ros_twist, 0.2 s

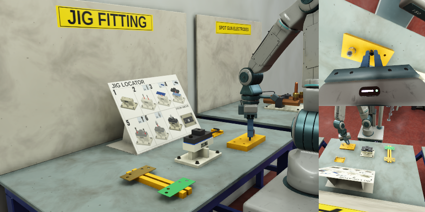R 343 -176 50, -1 0 -100, -45 89 0, 12. Camera -159 858 376, 68 -71 -18, -73 -69 -4

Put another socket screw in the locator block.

twist: {linear: {x: 0.000, y: 0.000, z: 0.000}, angular: {x: 0.00, y: 0.00, z: 0.00}}
gripper: {position: 0.000}
